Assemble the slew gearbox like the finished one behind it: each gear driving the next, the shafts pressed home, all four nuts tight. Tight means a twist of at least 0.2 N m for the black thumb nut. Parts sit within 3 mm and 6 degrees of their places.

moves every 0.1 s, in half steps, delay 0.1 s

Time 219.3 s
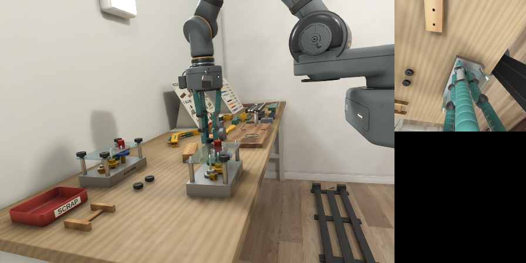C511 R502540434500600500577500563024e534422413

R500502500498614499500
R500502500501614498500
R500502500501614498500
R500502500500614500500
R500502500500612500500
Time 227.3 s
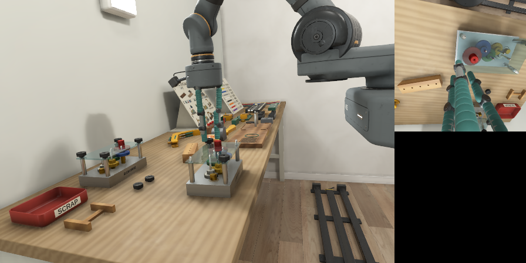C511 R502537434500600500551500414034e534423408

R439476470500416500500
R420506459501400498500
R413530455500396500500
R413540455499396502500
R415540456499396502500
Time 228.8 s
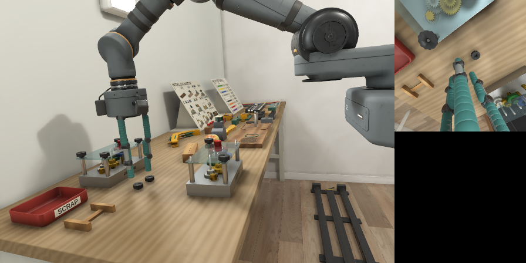C511 R453551409500600500520500598044e502446400

hold
hold
hold
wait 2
R500512504500502500500
R500524504
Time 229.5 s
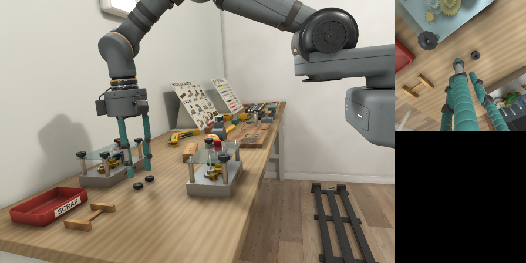C511 R453551409500600500520500598044e503446401

R498536504500502500500
R499544502
R500536500
R501522498
hold
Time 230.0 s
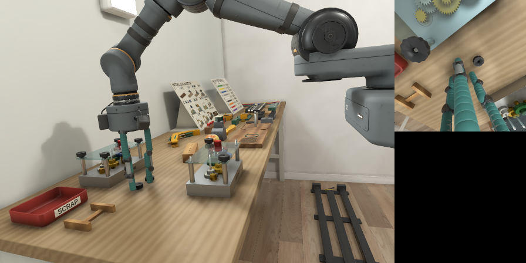C511 R453560410500600500521500598044e500451402

hold
hold
R500500500500500500460
R500500500500500500460
R500500500500500500460
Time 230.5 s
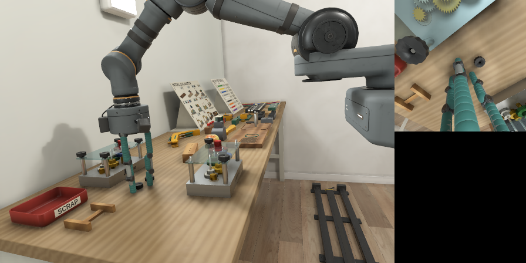C511 R453561410500600500521500598042e499451402

R500500500500500500464
hold
hold
hold
hold
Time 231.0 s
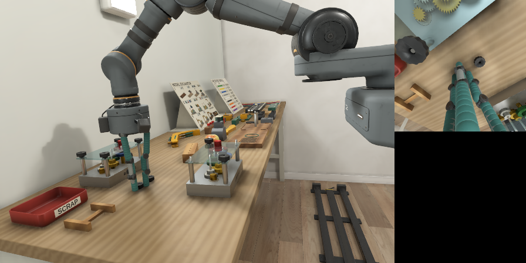C511 R453561410500600500521500598024e499451402

hold
hold
R498500499
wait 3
R500482500
R503460499498492499500
R517440493498454499500
R534430487500416500500
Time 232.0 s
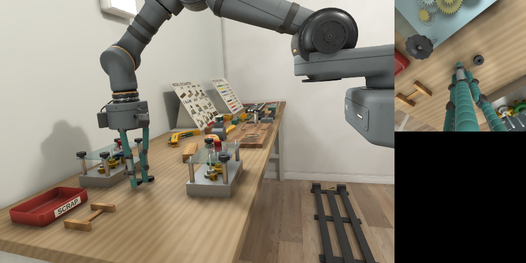C511 R453557409500600500519500598024e501449401

R553438478500398500500
R567450472499394497500
R572458471499394497500
R575460470499394497500
R577460471499392497500
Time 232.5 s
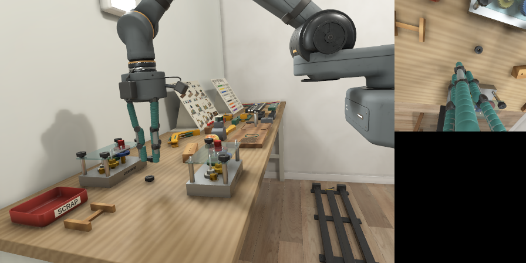C511 R468541404499600500433499574024e515431399

R575462470500394496500
R572478473500394496500
R563498475499394497500
R541514483499394497500
R517522493499402497500
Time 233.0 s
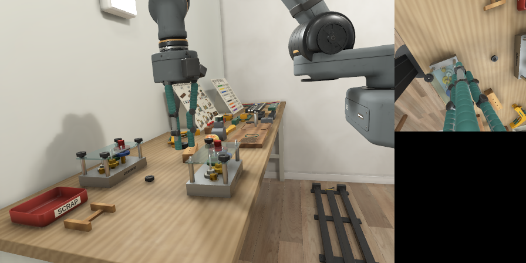C511 R487534396499600500402499482024e532421398

R503518499498440499500
R498506499500480500500
hold
hold
hold
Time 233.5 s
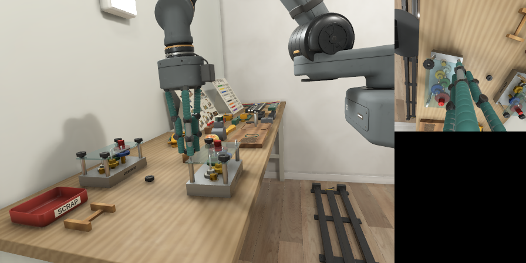C511 R490537395500600500421500439024e531422398

R499502502
R500504500
R500506500
R502506501
R500506500
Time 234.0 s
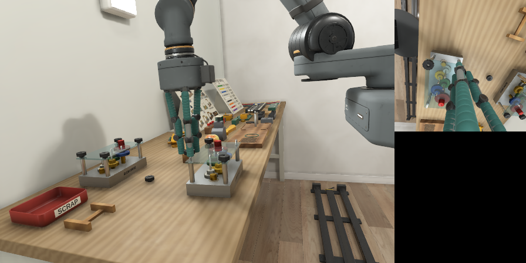C511 R490538395500600500421500439024e530422398

R500506500
R500504500
R500502500
hold
hold
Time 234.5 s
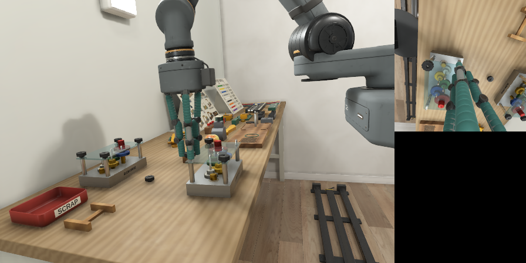C511 R490539395500600500421500439024e530423398

R500504500
R500508500499498502500
R500506500
R500504500500500500500
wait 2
R500500500
hold
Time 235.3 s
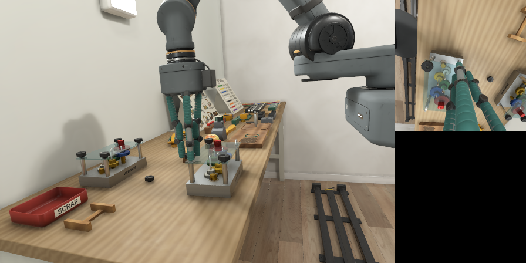C511 R490540395500600500421499439024e530423398

hold
hold
R500502500500548500504
R500504500500596500500
R500504500501610498500
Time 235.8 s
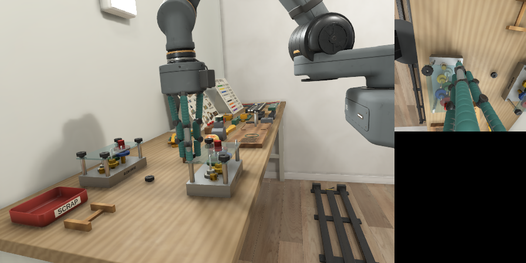C511 R490540395499600500405499470024e529422398

R500504500501612498500
R500504500500614500500
R500504500500614500500
R500504500498612499500
R500504500498614499500
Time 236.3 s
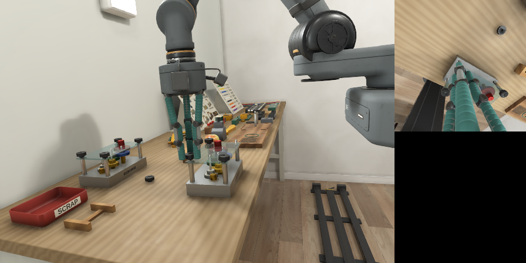C511 R490540395500600500421500562024e529422395

R500504500500614500500
R500504500500612500500
R500504500500612500500
R500504500500614500500
R500504500500614500500
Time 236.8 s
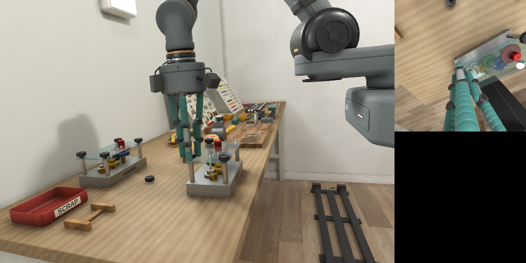C511 R490540395500600500518500598024e528422393

R500504500500614500500
R500504500500614500500
R500504500500612500500
R500504500500612500500
R500504500500614500500
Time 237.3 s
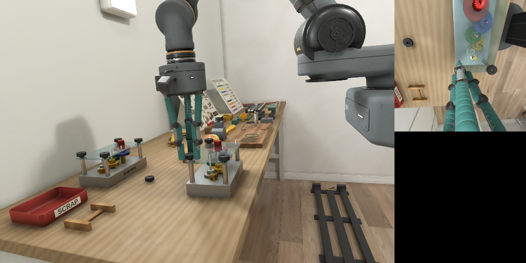C511 R490540395500600500598500520024e528422389

R500504500500614500500
R500504500500614500500
R500504500500614500500
R500504500500612500500
R500504500500612500500
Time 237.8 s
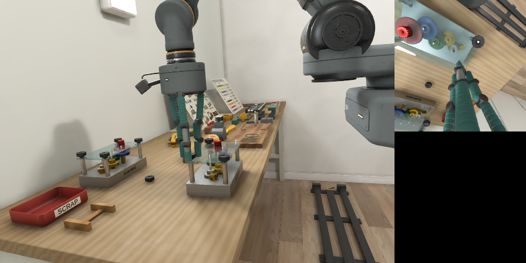C511 R490540395500600500571500430024e527422386

R500504500500606500500
R500504500500566500500
hold
R500504500498504499500
hold
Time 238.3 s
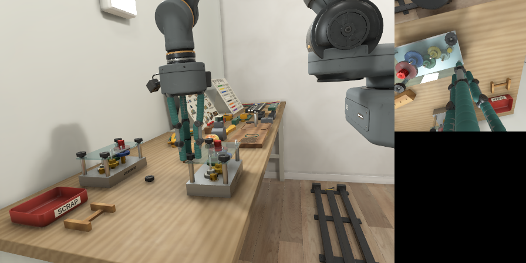C511 R490540395500600500518500402024e528423384

R500504500500500500500
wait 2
R500502500500500500510
R500502500500492500508
R500502500500450500500
R500502500500406500500
